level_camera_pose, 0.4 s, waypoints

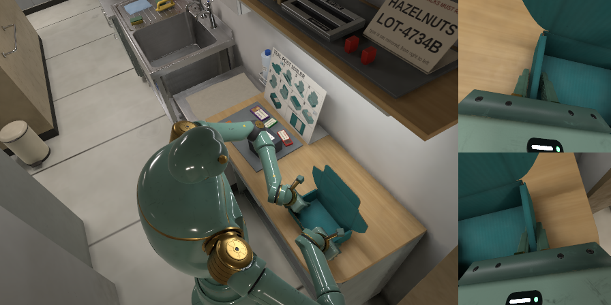R 219 1190 476, 55 79 27, 45 0 -89, 9. L 133 1190 663, 54 80 25, 43 -1 -90, 24. Base. Camera 1212, -12 77 63, 99 16 0
R555797369555579527545500411009 L533797416554580525543499410024 B500500500

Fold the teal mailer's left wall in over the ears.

R555798369555579528544500410000 L533790416541589520544500410024
